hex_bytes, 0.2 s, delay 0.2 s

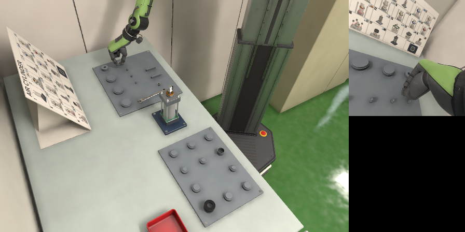R -231 844 1016, 0 100 -4, -99 0 -12, 0, tips 15 35 125, 16 55 126, 7 44 65, -10 42 57. Base. Camera 881, 2 77 64, 100 -3 0

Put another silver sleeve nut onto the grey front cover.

8017FF7F68007FD80CFFF800800800800800800800800800800800800800800800
